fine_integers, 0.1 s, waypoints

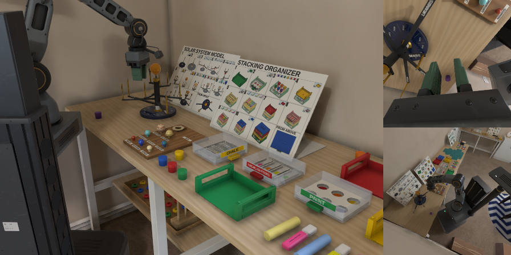R 286 -321 975, 1 1 -100, -96 27 -1, 26. Base. Camera -1048 -607 1285, 93 6 -37, 5 -100 -2
28586,-32109,97547,-18868,25003,-1,2649,0,0,0

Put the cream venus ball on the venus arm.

25719,-32832,96738,-19317,24690,15,2649,-23,-1,3
